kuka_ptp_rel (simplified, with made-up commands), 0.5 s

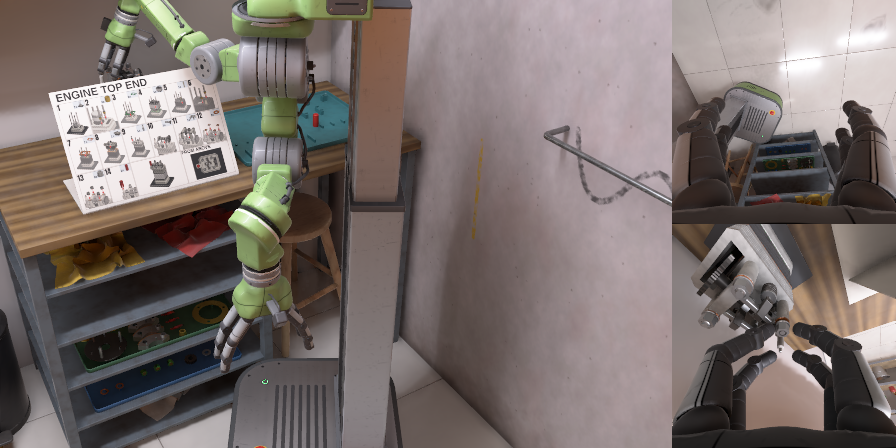R joints 40 18 47 58 62 -132 -74, 560 -516 1032, 39 -1 -92, 3 100 0, 19, tips 19 -17 146, 18 18 147, -18 17 147, -18 -17 147. L joints 87 -61 92 77 128 138 -117, 96 468 924, 0 0 -100, 93 37 0, 126, tips 18 74 147, 18 -74 147, -18 -74 147, -18 74 147. Torso joints 737. Base. Camera 22 1412 1782, -4 -84 -54, -100 3 2

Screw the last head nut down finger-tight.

R: PTP_REL {A1 0.45, A2 19.12, A3 -9.42, A4 -20.17, A5 19.46, A6 -20.79, A7 -43.34}
R: GRIP(18.9)
L: PTP_REL {A1 0.15, A2 0.73, A3 -1.15, A4 0.31, A5 0.17, A6 -0.18, A7 -0.01}
SET_torso({t1 3.3})
